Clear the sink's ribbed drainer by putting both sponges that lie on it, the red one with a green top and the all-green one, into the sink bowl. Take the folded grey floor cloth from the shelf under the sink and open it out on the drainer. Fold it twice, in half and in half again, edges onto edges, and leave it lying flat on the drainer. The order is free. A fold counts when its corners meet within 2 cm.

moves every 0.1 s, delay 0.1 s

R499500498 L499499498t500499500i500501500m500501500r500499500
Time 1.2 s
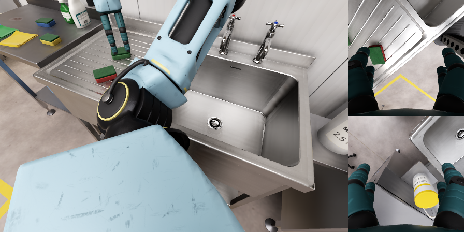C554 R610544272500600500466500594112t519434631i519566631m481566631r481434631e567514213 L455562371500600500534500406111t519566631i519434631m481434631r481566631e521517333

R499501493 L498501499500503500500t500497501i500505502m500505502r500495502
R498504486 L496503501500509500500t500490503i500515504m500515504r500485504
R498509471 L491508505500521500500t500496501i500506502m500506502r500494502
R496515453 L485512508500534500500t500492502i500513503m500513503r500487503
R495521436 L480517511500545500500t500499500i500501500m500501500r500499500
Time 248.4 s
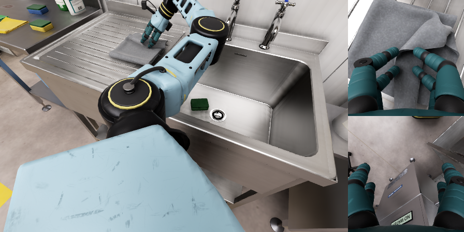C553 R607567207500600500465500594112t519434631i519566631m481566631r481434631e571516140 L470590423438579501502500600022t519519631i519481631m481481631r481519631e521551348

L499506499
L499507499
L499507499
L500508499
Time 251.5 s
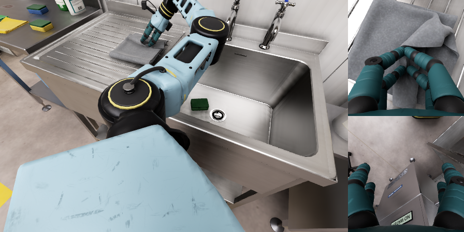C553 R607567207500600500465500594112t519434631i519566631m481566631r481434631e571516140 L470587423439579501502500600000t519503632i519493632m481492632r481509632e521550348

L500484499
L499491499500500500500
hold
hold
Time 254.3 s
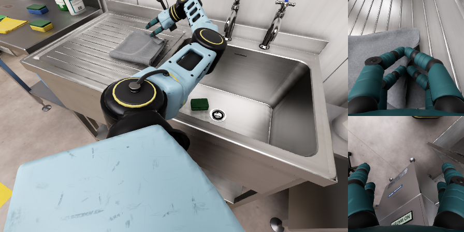C553 R607567207500600500465500594112t519434631i519566631m481566631r481434631e571516140 L474585440423557528542511590000t519503632i519493632m481493632r481509632e520558348

hold
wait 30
L501502500
L503505501
L504507502
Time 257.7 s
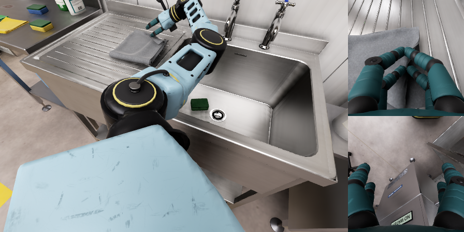C553 R607567207500600500465500594112t519434631i519566631m481566631r481434631e571516140 L474586440423557529542511590000t519503632i519493632m481493632r481509632e520558348

L504508503
L503506502
hold
hold
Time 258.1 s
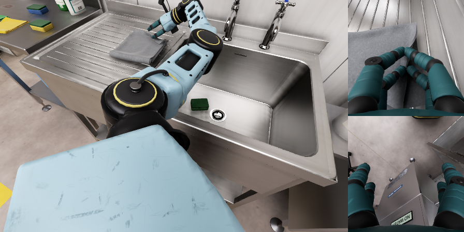C553 R607567207500600500465500594112t519434631i519566631m481566631r481434631e571516140 L475589441423557529542511590000t519503632i519493632m481493632r481509632e518559349

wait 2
Lt500488493i500520488m500519489r500480489
Lt500500497i500507494m500506495r500492495
Lt500515500i500490499m500489499r500509499
Lt500521500i500482500m500483500r500515500
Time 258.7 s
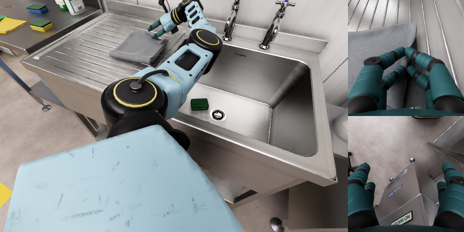C553 R607567207500600500465500594112t519434631i519566631m481566631r481434631e571516140 L475589441423557529542511590000t519507631i519492630m481490631r481510631e518559349

Lm500482500r500517500
Li500489500m500489500r500510500
Lm500496500
hold
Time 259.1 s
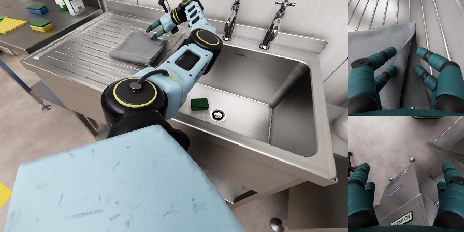C553 R607567207500600500465500594112t519434631i519566631m481566631r481434631e571516140 L475589441423557529542511590033t519525631i519476631m481475631r481525631e518559349

L499497499
L500492499
L499484499
L499474499
L496465496502501498500
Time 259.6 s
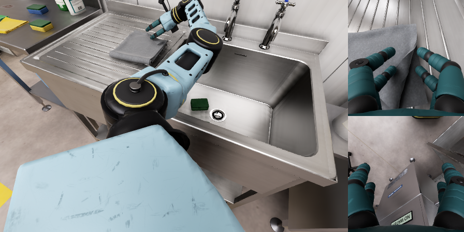C553 R607567207500600500465500594112t519434631i519566631m481566631r481434631e571516140 L475586441423557529542511590033t519525631i519475631m481475631r481525631e518557349

L490457491505502495500
L486457487507503492500
L485464486507503493500
L488474489505502495500
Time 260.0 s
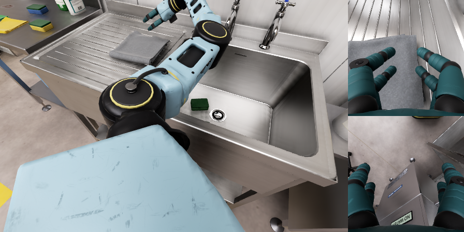C553 R607567207500600500465500594112t519434631i519566631m481566631r481434631e571516140 L473574439427560533544504590033t519525631i519475631m481475631r481525631e524550345

L492486493
hold
L498498498
hold
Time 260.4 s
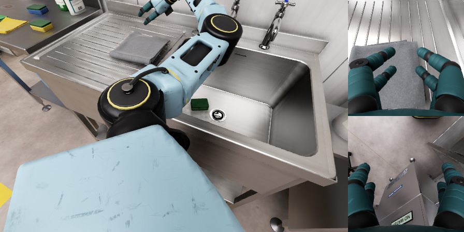C553 R605567205500600500466500594112t519434631i519566631m481566631r481434631e568517138 L470570436430561537546500589033t519525631i519475631m481475631r481525631e525549342

hold
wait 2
L497499501500504499500t500499500r500499500
L494500503499510499500
L488501508497520498500
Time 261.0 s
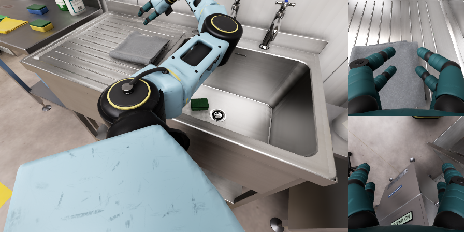C553 R607567207500600500465500594112t519434631i519566631m481566631r481434631e571516140 L470570438430561537547500588033t519525631i519475631m481475631r481525631e527548344

L482502512496529498500
L477503515495537497500
L475503517495541497500
L475504517495543497500
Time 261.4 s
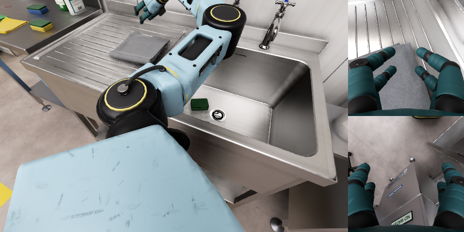C553 R607567207500600500465500594112t519434631i519566631m481566631r481434631e571516140 L465571442446566553572502570032t519524631i519475631m481475631r481525631e525537344

L475506518495544498500
L474510520495545498500
L473515523495545497500
L474521524495544497500
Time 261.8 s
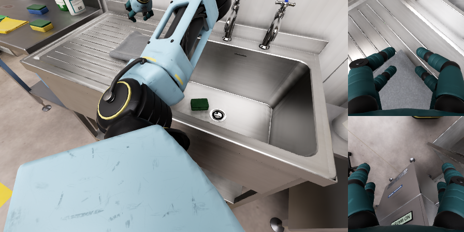C553 R605567204500600500466500594112t519434631i519566631m481566631r481434631e568517137 L458573447477571567596504529032t519524631i519475631m481475631r481524631e504521346

L476525524495542496500
L481523519496534497500
L486518513498526498500
L492510506
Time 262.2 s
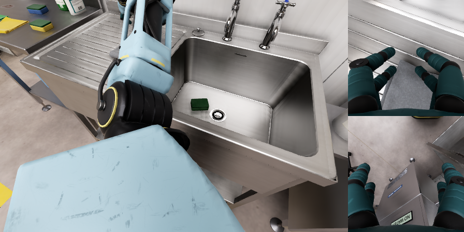C553 R606569208500600500466500594112t519434631i519566631m481566631r481434631e569518140 L452583457507576565599501488032t519524631i519475631m481475631r481524631e481529355

L496504502500508499500
hold
hold
hold
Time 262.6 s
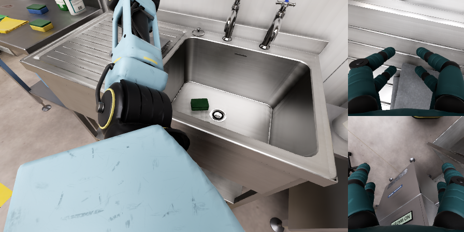C553 R606569207500600500466500594112t519434631i519566631m481566631r481434631e570518140 L451584458514576563598500478032t519524631i519475631m481475631r481524631e476532355

hold
hold
L500501498
L500503498
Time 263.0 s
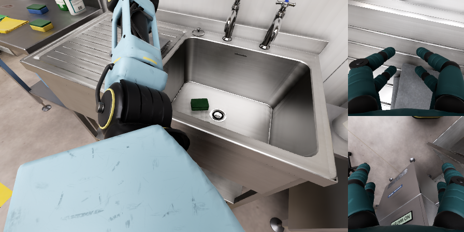C553 R606569207500600500466500594112t519434631i519566631m481566631r481434631e569518140 L450585458515576563598500478032t519524631i519475631m481475631r481524631e476532355

L500506498
L500507499
L500507499
L501507499
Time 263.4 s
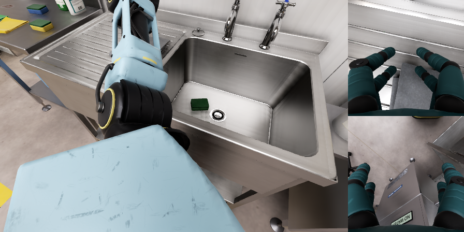C553 R606569207500600500466500594112t519434631i519566631m481566631r481434631e569518140 L451587458514576564598500478032t519524631i519475631m481475631r481524631e476533355

L501506498
L501506498
L500506498
L500507499
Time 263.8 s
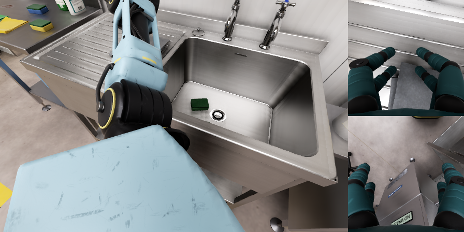C553 R606569207500600500466500594112t519434631i519566631m481566631r481434631e569518140 L451589458515576563598500478032t519524631i519475631m481475631r481524631e476533356

L500507499
L500507499
L500507499
L500507498
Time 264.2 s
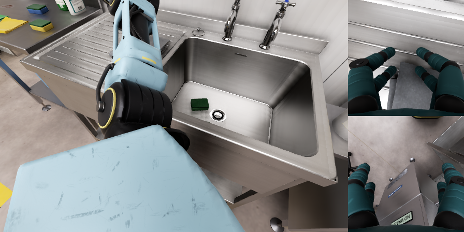C553 R606569207500600500466500594112t519434631i519566631m481566631r481434631e569518140 L451592458514576563598500478032t519524631i519475631m481475631r481524631e476534356

L500507498
L500506498
L500506499
L500506499
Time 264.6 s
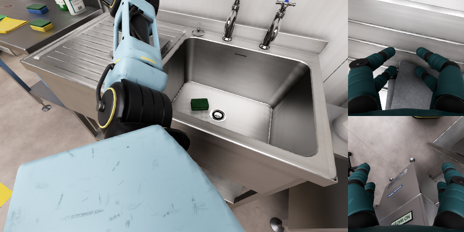C553 R606569207500600500466500594112t519434631i519566631m481566631r481434631e569518140 L451594458514576564598500478032t519524631i519475631m481475631r481524631e476535356

L500507499
L500507499
L499507499
L499507499
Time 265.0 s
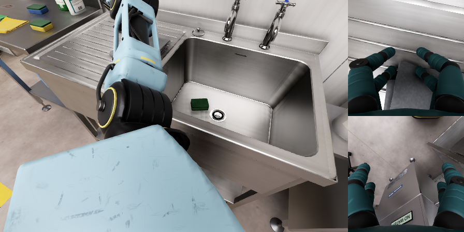C553 R606569207500600500466500594112t519434631i519566631m481566631r481434631e569518140 L452596458515576564598500478032t519524631i519475631m481475631r481524631e476536356

L499499499
hold
Lr500502501
Lr500502501
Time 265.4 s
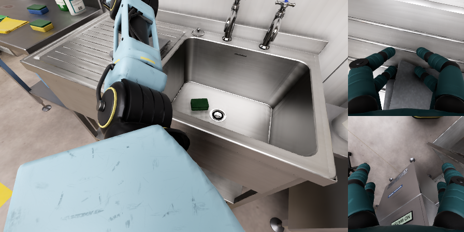C553 R606567205500600500466500594112t519434631i519566631m481566631r481434631e569517138 L452595456515576563597499477032t519524631i519475631m481475631r481524631e476534354

Lr500502501
hold
Lt500495500i500505500m500505500r500496500
L500500499r500495500
L501501499t500495500i500505500m500505500
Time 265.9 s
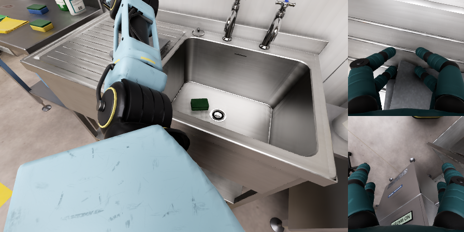C553 R606569207500600500466500594112t519434631i519566631m481566631r481434631e569518140 L452596458515576563598499478026t519521631i519478631m481478631r481522631e476536356

L501501499t500495500i500505500m500505500r500495500
L501501499t500495500i500505500m500505500r500495500
L501500499t500495500i500505500m500505500
L501501499t500495500i500505500m500505500r500496500
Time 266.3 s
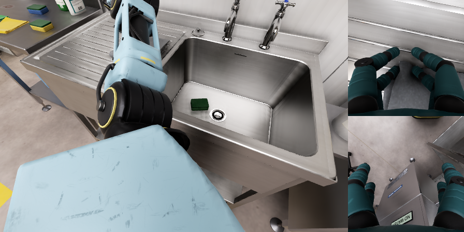C553 R606567205500600500466500594112t519434631i519566631m481566631r481434631e568517138 L453594456515576563597499477014t519515631i519484631m481483631r481518631e476534354

L501501499t500495500i500505500m500505500r500496500
L501501498t500495500i500505500m500505500r500496500
L502500498t500495500i500505500m500505500r500496500
Lt500495500i500505500m500505500r500496500
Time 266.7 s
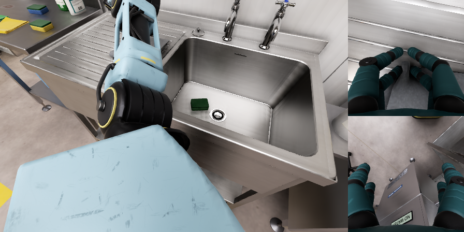C553 R606567205500600500466500594112t519434631i519566631m481566631r481434631e569517138 L454594456515576563597500477003t519508631i519489631m481488631r481514631e477533354

L502501499t500495500i500505500m500506500r500496500
Lt500495500i500505500m500506500r500501500
L501501499t500494500i500506500m500507499r500501500
Li500507499m500507499
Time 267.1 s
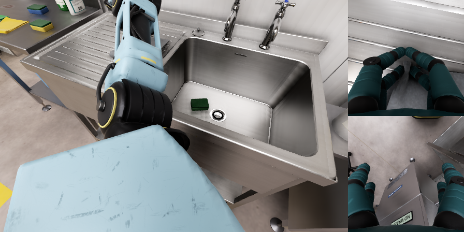C553 R606567205500600500466500594112t519434631i519566631m481566631r481434631e569517138 L454594456515576563597500477000t519505632i519492632m481492632r481514631e478533354

Li500508499m500508499
Lt500493497i500509496m500508497r500494499
Lt500489494i500516492m500514493r500487496
Lt500484491i500522487m500520488r500480491
Lt500484491i500524486m500522487r500479490
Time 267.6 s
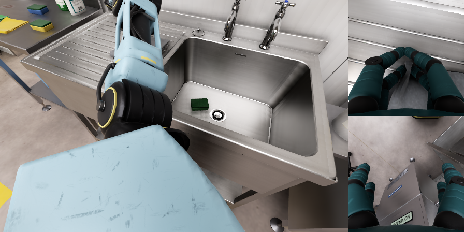C553 R606569208500600500466500594112t519434631i519566631m481566631r481434631e569518141 L454596458515576563598500478000t519503632i519493633m481495632r481513631e478534356

hold
L499499499i500524487
L499495498
L499489496
L499480492
L497477486
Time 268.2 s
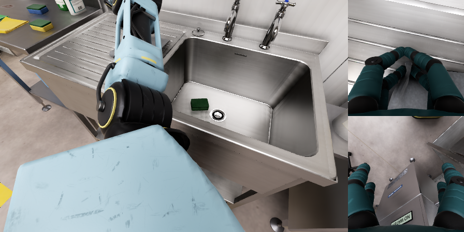C553 R606569208500600500466500594112t519434631i519566631m481566631r481434631e569518140 L454594457515576563598500478000t519503632i519493633m481495632r481513631e479532355

L493480480
L490488478
L490495480
L492499486
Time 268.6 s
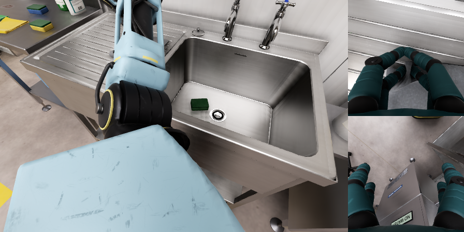C553 R606569207500600500466500594112t519434631i519566631m481566631r481434631e569518140 L452589451515576564598500478000t519503632i519493633m481495632r481513631e481525353

L495500491
hold
hold
hold
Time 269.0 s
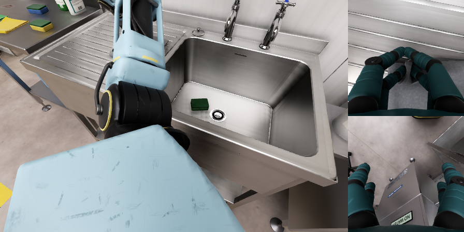C553 R606569207500600500466500594112t519434631i519566631m481566631r481434631e569518140 L451589449515576564598500478000t519503632i519493633m481495632r481513631e481524352

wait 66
Le509507503
Le515513506
Le520518507
Le520521508
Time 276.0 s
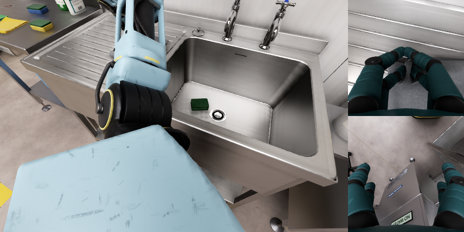C553 R606569207500600500466500594112t519434631i519566631m481566631r481434631e570518140 L451589449515576563598500478000t519503632i519493633m481495632r481513631e484526354

Le518521507
L499500499502500500500
L499500498503499500500
L498500497506498499500
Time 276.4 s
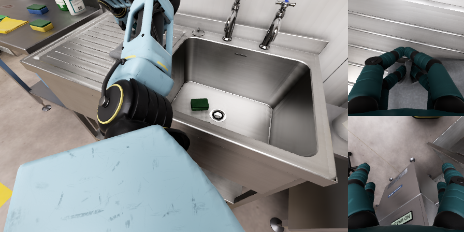C554 R606568204500600500466500594112t519434631i519566631m481566631r481434631e569518137 L451589446514576564598500478000t519503632i519493633m481495632r481513631e489531352

L498501496509497498500e511499498
L499501496511496498500e524518502
L498502496513495498500e533536504
L498501496514495498500e535548504
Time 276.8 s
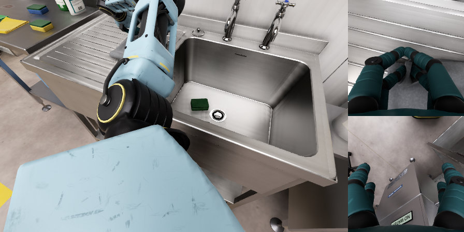C553 R606569207500600500466500594112t519434631i519566631m481566631r481434631e569518140 L450590449513569571598500481000t519503632i519493633m481495632r481513631e495535355

L498502496514496498500e529550502
L497501496514496498500e523549500
Re500500500 L497502496514496498500e519545497
L497502496514496498500e515542496
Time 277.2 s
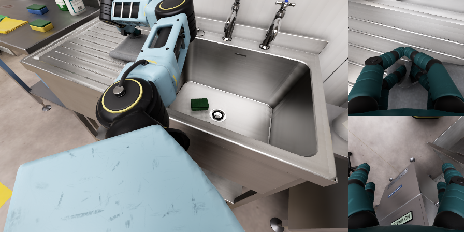C553 R608567207500600500465500594112t519434631i519566631m481566631r481434631e571516140 L450588447511558581599500487000t519503632i519493633m481495632r481513631e504548355

L498502496513496498500e514536494
L498501496511496499500e510529495
L498501497508497499500e507519496
hold
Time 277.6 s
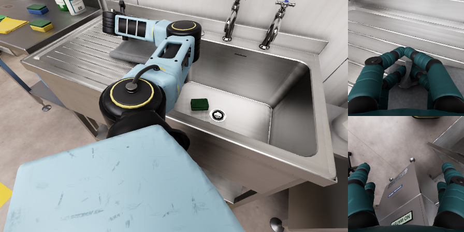C553 R606569207500600500466500594112t519434631i519566631m481566631r481434631e569518140 L449591447508546588600500491000t519503632i519493633m481495632r481513631e507560354

hold
hold
hold
hold
